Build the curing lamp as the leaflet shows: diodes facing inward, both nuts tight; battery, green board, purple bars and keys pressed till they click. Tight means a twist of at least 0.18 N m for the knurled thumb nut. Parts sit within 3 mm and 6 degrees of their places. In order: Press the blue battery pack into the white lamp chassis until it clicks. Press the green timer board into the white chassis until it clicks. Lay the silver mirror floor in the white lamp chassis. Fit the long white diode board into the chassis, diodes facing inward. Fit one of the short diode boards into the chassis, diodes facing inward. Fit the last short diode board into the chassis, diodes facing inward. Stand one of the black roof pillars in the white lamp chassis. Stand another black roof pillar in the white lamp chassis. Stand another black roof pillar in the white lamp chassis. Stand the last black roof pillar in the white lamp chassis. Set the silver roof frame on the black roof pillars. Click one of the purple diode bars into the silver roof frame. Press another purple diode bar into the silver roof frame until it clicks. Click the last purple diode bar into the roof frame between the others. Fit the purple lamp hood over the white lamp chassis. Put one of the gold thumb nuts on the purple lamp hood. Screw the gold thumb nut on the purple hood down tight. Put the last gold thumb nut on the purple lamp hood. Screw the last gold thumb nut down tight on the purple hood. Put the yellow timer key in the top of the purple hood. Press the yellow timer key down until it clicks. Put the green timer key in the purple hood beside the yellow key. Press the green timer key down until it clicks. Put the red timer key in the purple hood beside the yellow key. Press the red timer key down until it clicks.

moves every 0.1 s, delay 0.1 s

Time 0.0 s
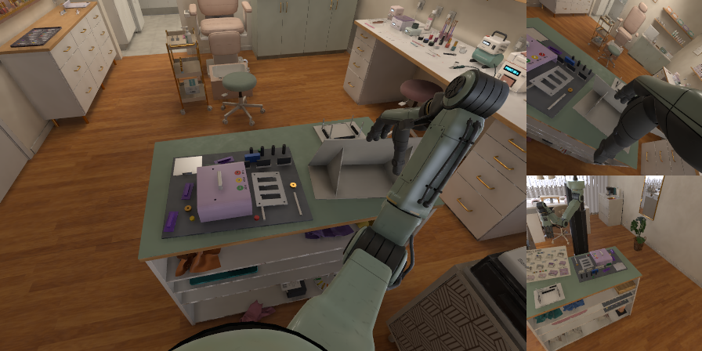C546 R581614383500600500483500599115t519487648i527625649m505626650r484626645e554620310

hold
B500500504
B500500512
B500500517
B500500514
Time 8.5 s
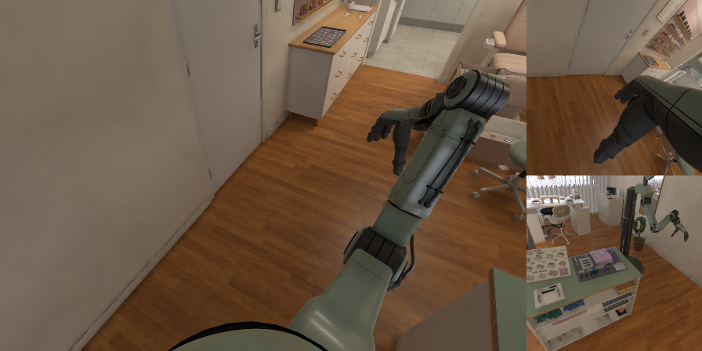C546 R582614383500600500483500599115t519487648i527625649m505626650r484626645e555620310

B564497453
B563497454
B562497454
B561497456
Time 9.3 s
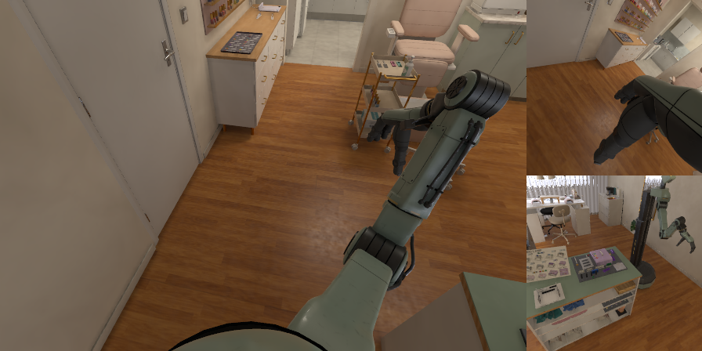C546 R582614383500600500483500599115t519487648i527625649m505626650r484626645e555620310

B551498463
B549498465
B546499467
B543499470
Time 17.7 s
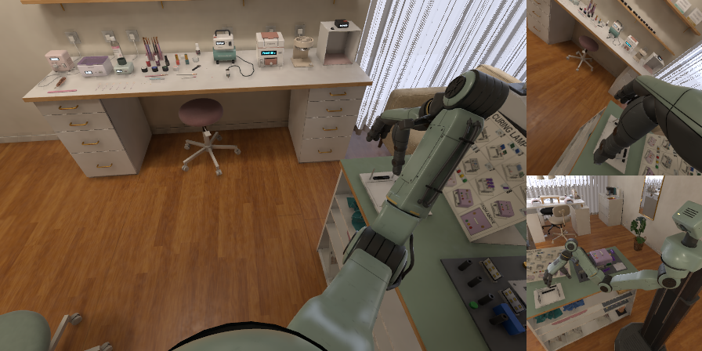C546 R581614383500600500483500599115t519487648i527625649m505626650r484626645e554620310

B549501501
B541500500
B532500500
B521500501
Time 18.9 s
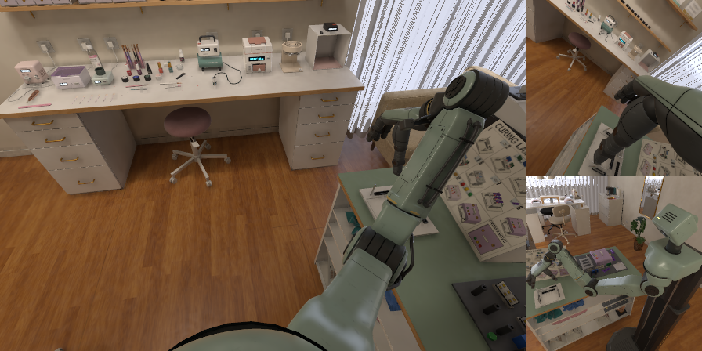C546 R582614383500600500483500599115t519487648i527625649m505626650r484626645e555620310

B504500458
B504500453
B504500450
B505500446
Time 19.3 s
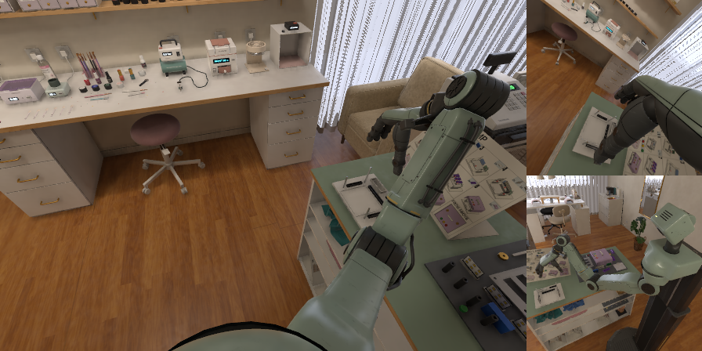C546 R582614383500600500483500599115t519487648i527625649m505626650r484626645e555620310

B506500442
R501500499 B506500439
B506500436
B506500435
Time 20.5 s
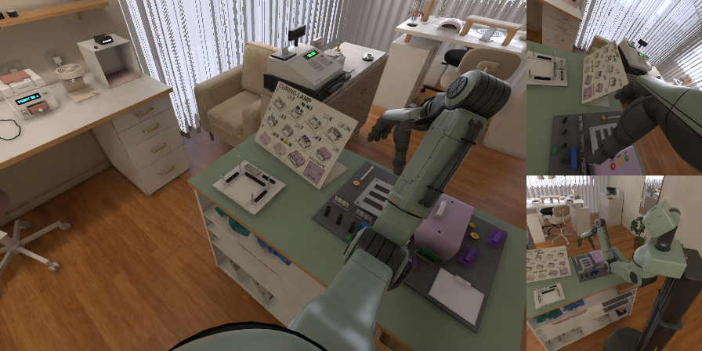C546 R582614383500600500483500599115t519487648i527625649m505626650r484626645e555620310

B506500439
B505500442
B505500445
B505500449
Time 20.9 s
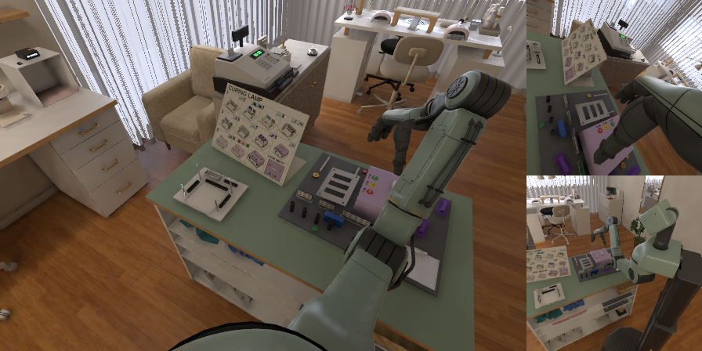C546 R582614383500600500483500599115t519487648i527625649m505626650r484626645e555620310

B505500454
B504500459
R499500501 B503500464
B503500469
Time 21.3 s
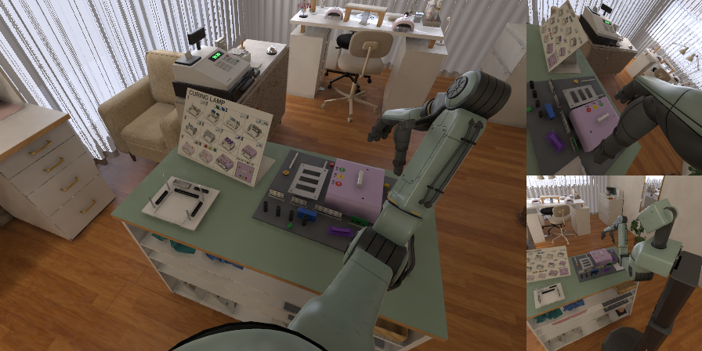C546 R582614383500600500483500599115t519487648i527625649m505626650r484626645e555620310

R499499500 B503500474
B502500480
R499500500 B501500486
R498500500 B501500492
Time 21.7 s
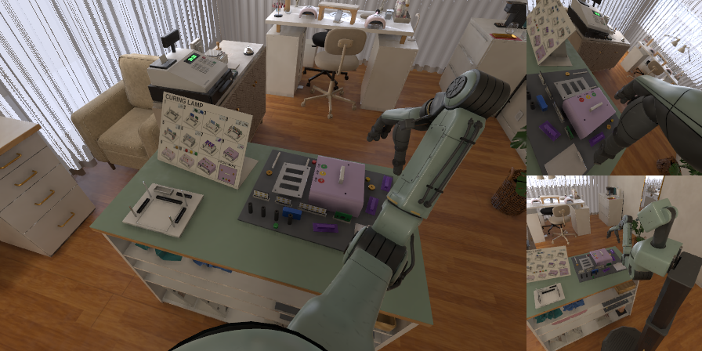C546 R582614383500600500483500599115t519487648i527625649m505626650r484626645e554620310

hold
hold
B500500500
B505500499
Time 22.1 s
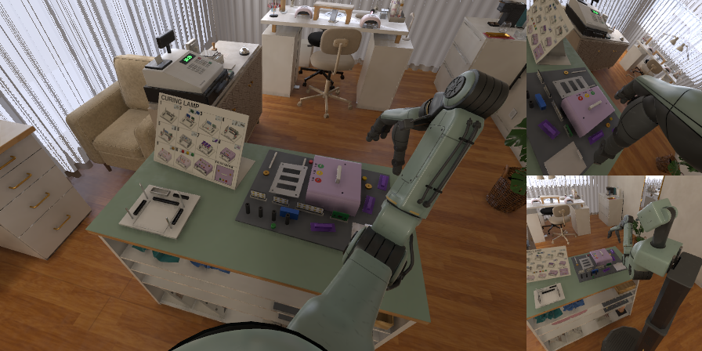C546 R581614383500600500483500599115t519487648i527625649m505626650r484626645e554620310

B517500495
B530500491
B541499487
B547499485
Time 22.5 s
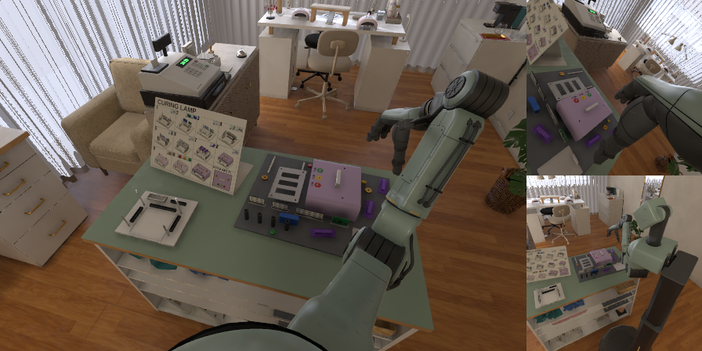C546 R581614383500600500483500599115t519487648i527625649m505626650r484626645e554620310

B548499486
B542499488
B533500491
B520500496
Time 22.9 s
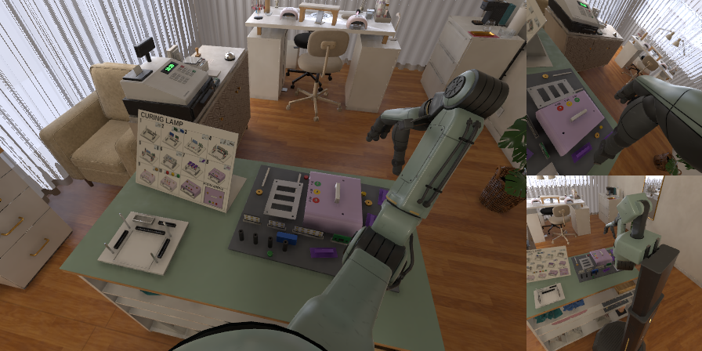C546 R581614383500600500483500599115t519487648i527625649m505626650r484626645e554620309

hold
hold
hold
hold
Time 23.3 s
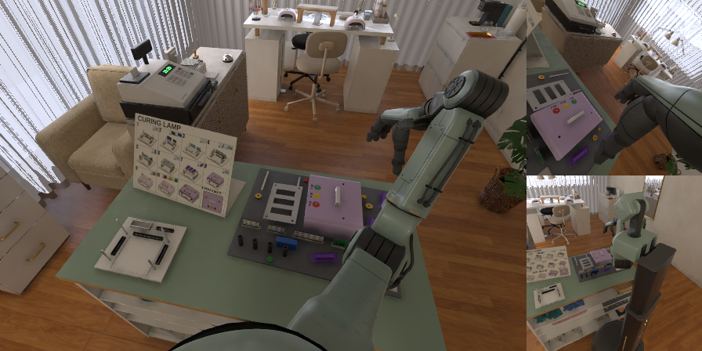C546 R581614383500600500483500599115t519487648i527625649m505626650r484626645e554620311

hold
hold
hold
hold
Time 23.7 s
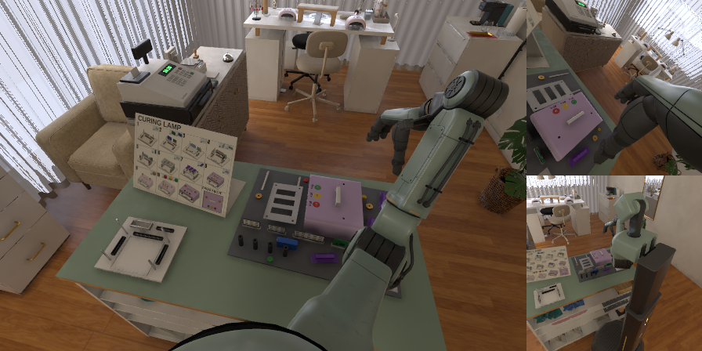C546 R581614383500600500483500599115t519487648i527625649m505626650r484626645e554620310

hold
Ri498500500m500485500r500494501
Ri495500500m500453488r500468498
Ri493500499m502433460r501430472
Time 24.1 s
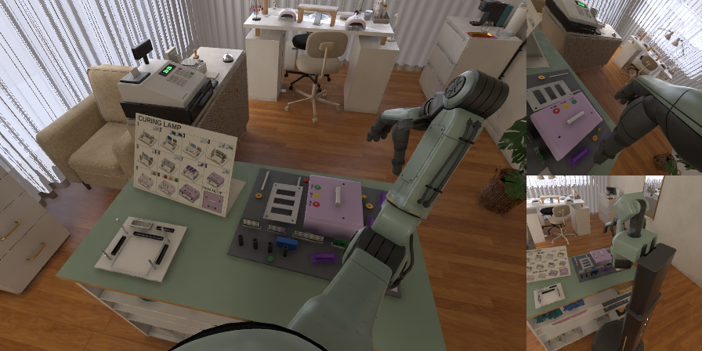C546 R581614383500600500483500599110t519487648i525625649m505607649r484616646e554620310

Rm503445443r502431442
Rm503473453r505460441
Rr503489464
Rm500499493
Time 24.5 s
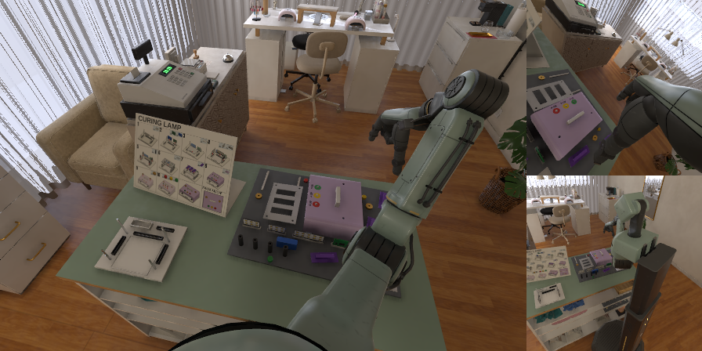C546 R581614383500600500483500599083t520487647i520625648m508553591r486549586e554620310

Rr500499494
hold
hold
hold
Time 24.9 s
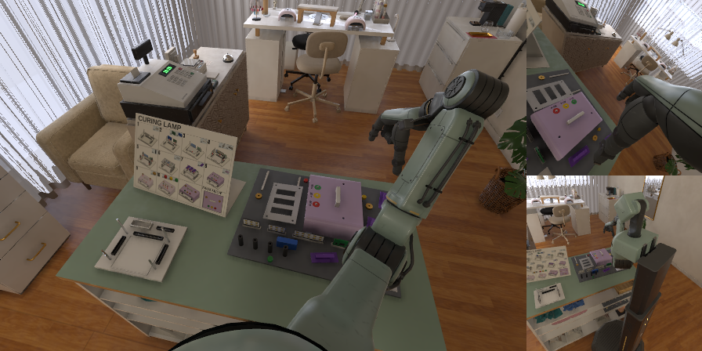C546 R581614383500600500483500599083t520487647i520625648m508552590r486548580e554620310

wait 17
R500499500
R500493500e500493500
R500484500e500484500
R499477500e500478501
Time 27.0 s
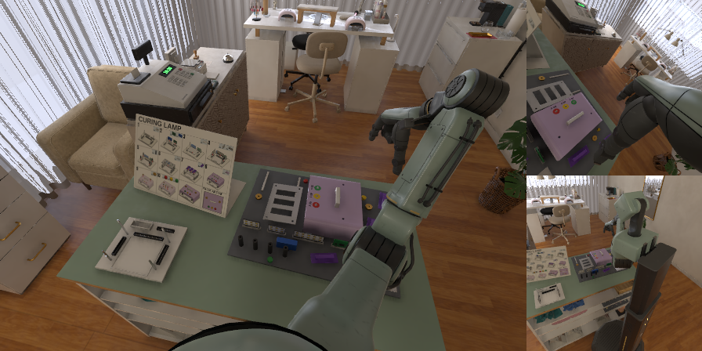C546 R581614383500600500483500599083t520487647i520625648m508552590r486548580e554620310

R499475499e501477501
R500476500e501477501
R500480500e500479500
R500486500e498483498
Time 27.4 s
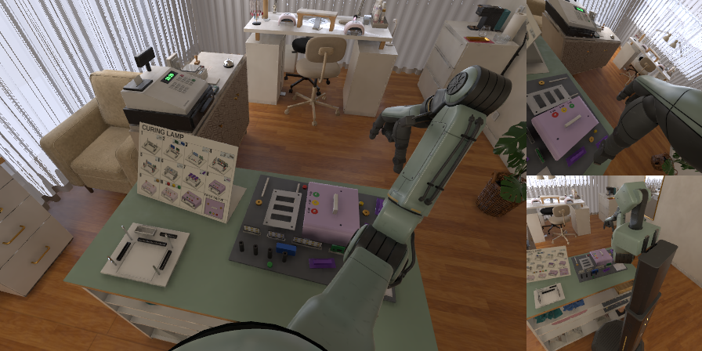C546 R581613383500600500483500599083t520487647i520625648m508552590r486548580e555619310

R500493500
hold
hold
hold
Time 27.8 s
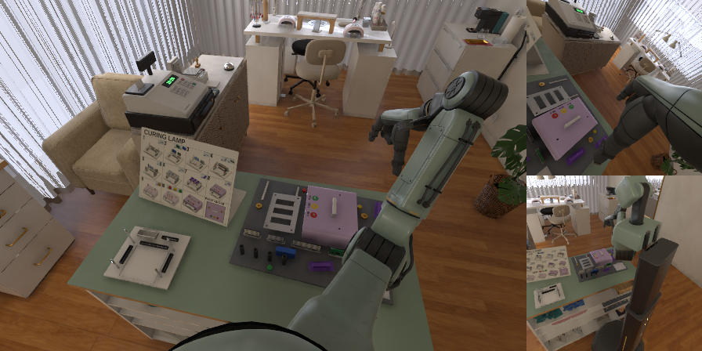C546 R581614383500600500483500599083t520487647i520625648m508552590r486548580e554620310

hold
hold
hold
R496504499500498500500t500501500i499495501
R493509498500496499500t500504501i499489502
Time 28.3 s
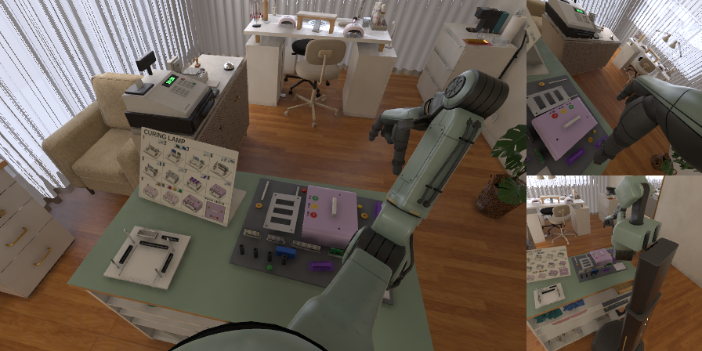C546 R581614383500600500483500599083t520487647i520625648m508552590r486548580e554621310

R488515497501494499500t500507501i500487502
R483520497501491499500t500509501i500492501
R477527498500487498500t500511500i500495500
R473533501501484497500t500511500i500496500
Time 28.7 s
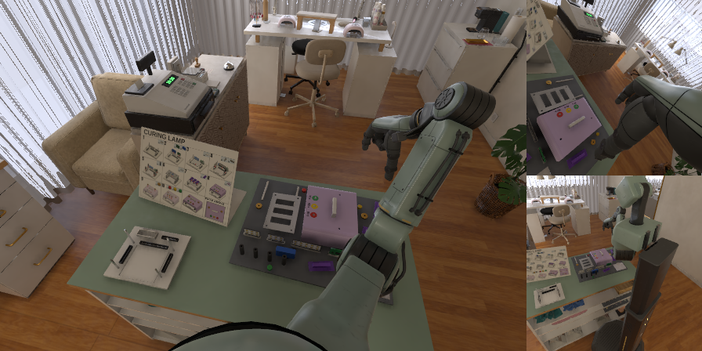C546 R575622382502600501471499596068t520495649i519612650m508552590r486548580e549628307

R471539504502483497500t500504500i500496500
R470542504501482498500t500501500i500501500
R468542501502481498500t500506500i500494500m500500499r500500499
R467541497502481498500t500501500i500499500m501500500r500501500
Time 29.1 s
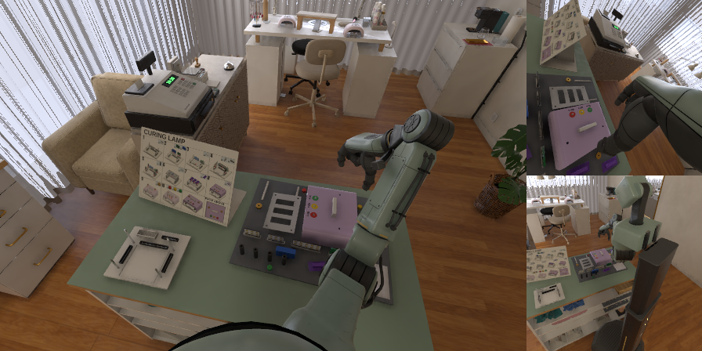C546 R562639383506600504447499585060t520502649i519609650m508552590r486548580e540638303

R466540491502482498500t500504500i500496500m500500499r500501500
R466539484502483498500t500499500i500502500m500500501r500500501
R465537479503483499500
R465536475502484499500
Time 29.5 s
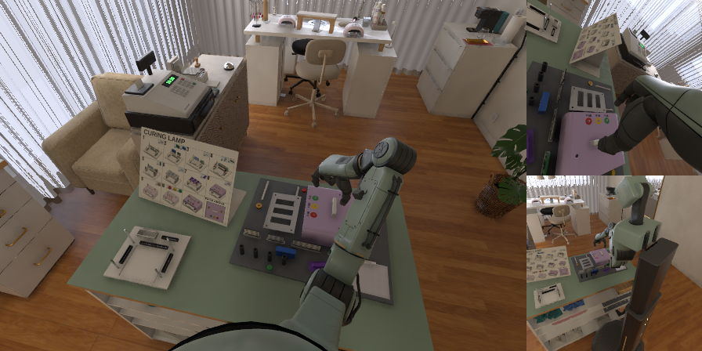C546 R547657378508599510425499567055t520506649i519606650m508552589r486549580e530650294

R466536472502485499500
R466536472502485500500
R467536473502486500500
R469536475502486500500
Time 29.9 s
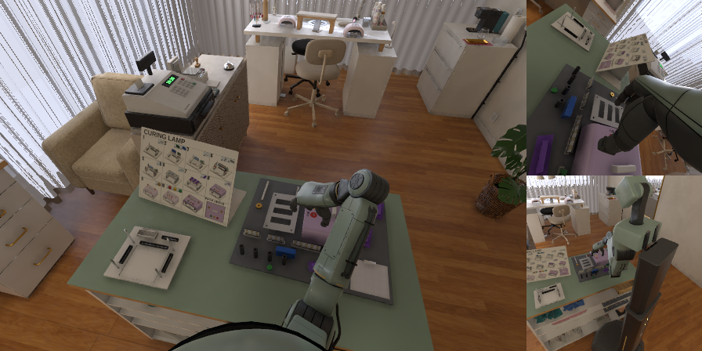C546 R532673367506599516412498547056t520505649i519607650m508552590r486548580e520660281

R473533480501487500500
R478530485501489500500
R483526490501492500500
R488522493501494500500
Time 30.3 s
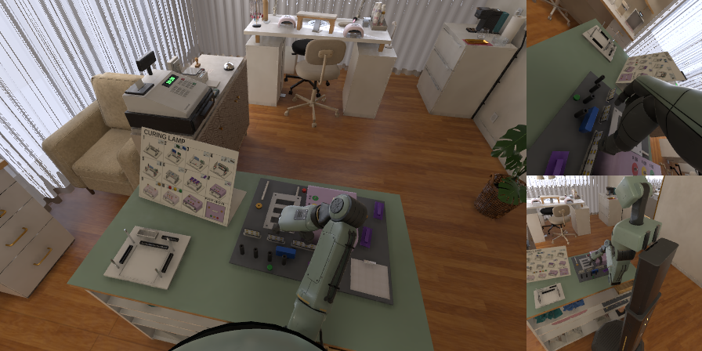C546 R521687359504598519405498530056t520505649i519607650m508552590r486548580e513664272

R493517496
R498512499
R500506500
hold
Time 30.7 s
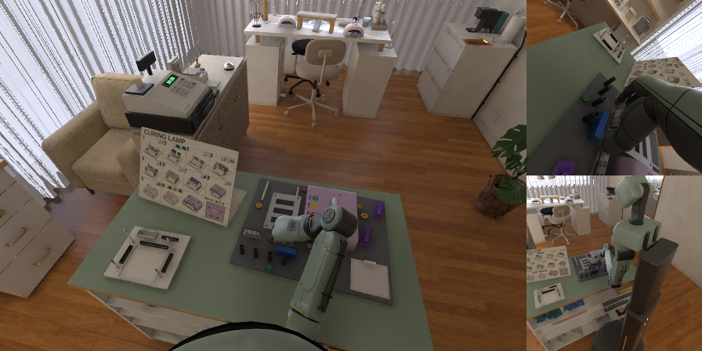C546 R518694357503598520404498527056t520505649i519607650m508552590r486548580e511665270

hold
hold
R502500499500501500500
R504500498500502500500
R503500498
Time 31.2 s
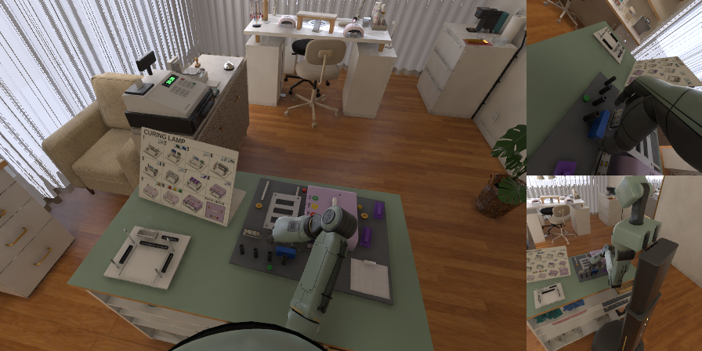C546 R519694357503598520404497528056t520505649i519607650m508552590r486548580e511666269

hold
hold
hold
R500507500
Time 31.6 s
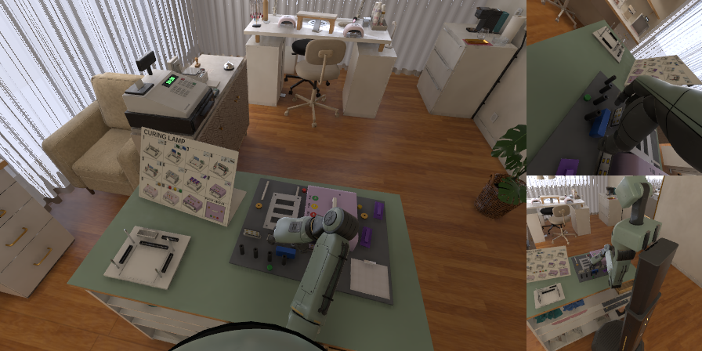C546 R519694357503598520404497528056t520505649i519607650m508552590r486548580e511666269

R500514500
R499516499
R499514499
R500510500
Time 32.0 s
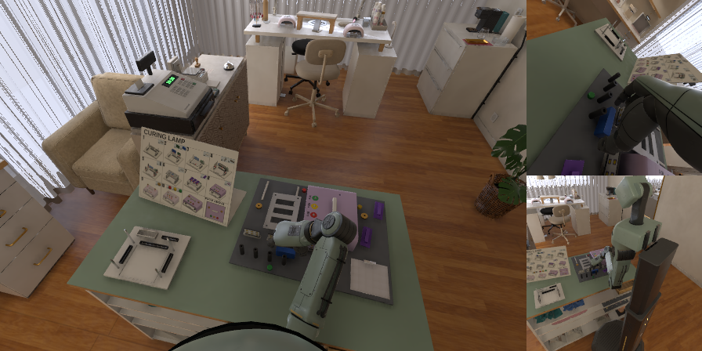C546 R519701356503598520404497529056t520505649i519607650m508552590r486548580e510666267

R500507500
hold
hold
hold
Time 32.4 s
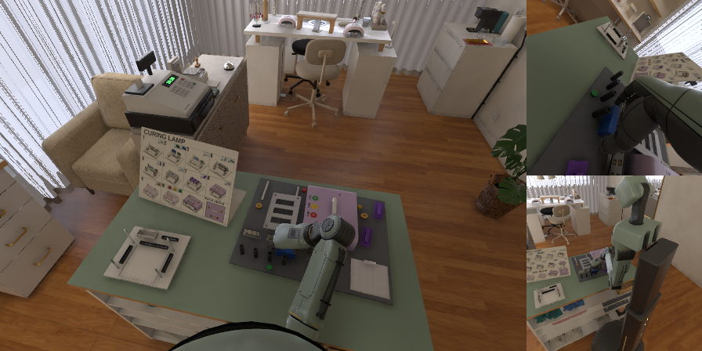C546 R519702356503598520404497528056t520505649i519607650m508552590r486548580e510666267

Rt500503500i500498500
Rt500507500i500494500
Rt500510500i500491500
Rt499512500i500489500
Rt499500500i500500499
Rt500508500i501492500m500500498r500500498
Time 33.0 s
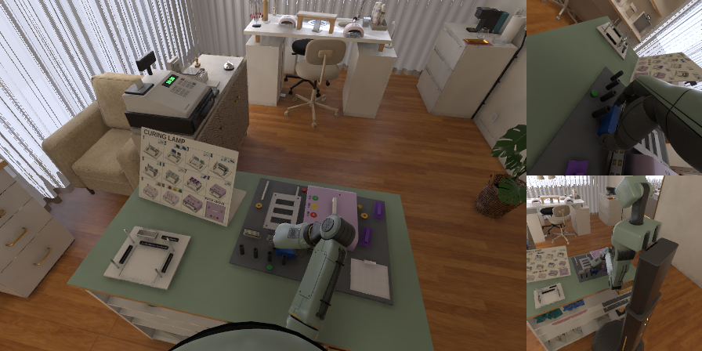C546 R519702356503598520404497528042t520514649i519599650m508552590r486548580e510666267

Rt502523497i503477497m500499496r500500496
Rt503540491i504461492
Rt503540490i504461490m500500496r500500496
Rt503542489i505458489m500500496r500500497
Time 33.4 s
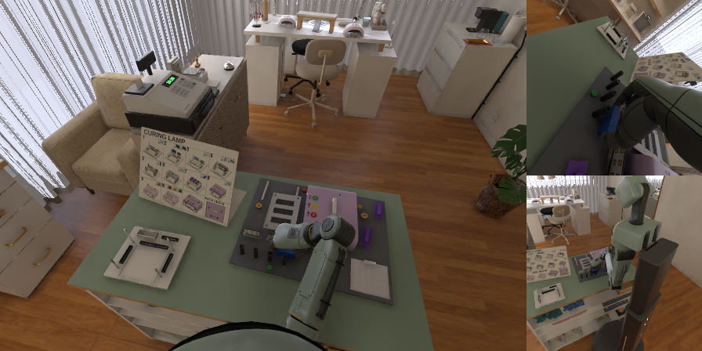C546 R519703356503598520404497528039t520517649i519597650m508552586r486548576e510666267

Rt502540490i506459490m500500496r500500497
Rt502538491i506462491m500500496r500501497
R500499500t502534493i505465493m500500496r500501497
R500496500t501530494i504469494m500500496r500501497
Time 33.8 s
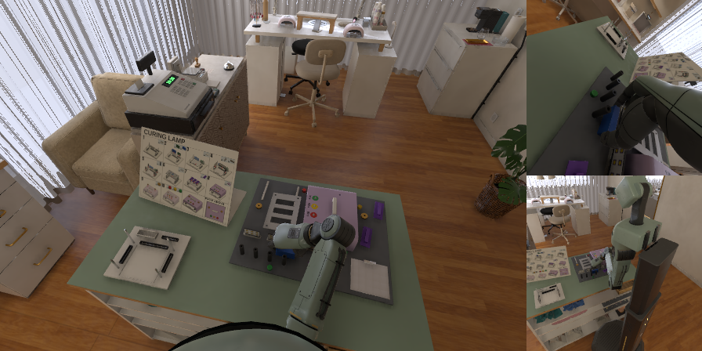C546 R519702356503598520404497528039t519517649i519597650m508552581r486549572e510666267

R500493500t501527495i503472495m500500496r500501497
R500490500t501525496i503473496m500501497r500501497
R500491500t501524496i503474496
R500495500i503475496m500502499r500501498
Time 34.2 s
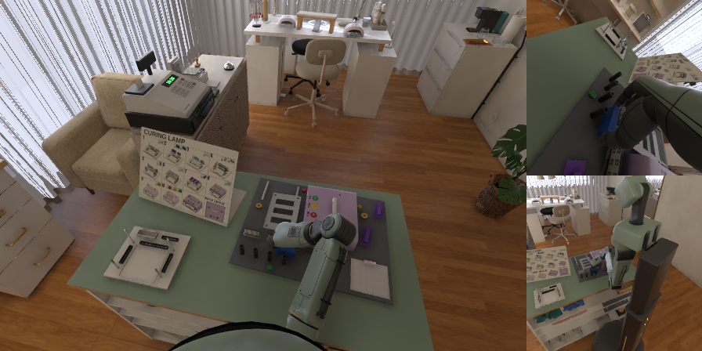C546 R519699356503598520404498528040t519516649i519597650m508553577r486550569e510666267

Rt502527495i503473495r500501499
Rt502529495i504470495
Rt502531494i504468494
Rt502532494
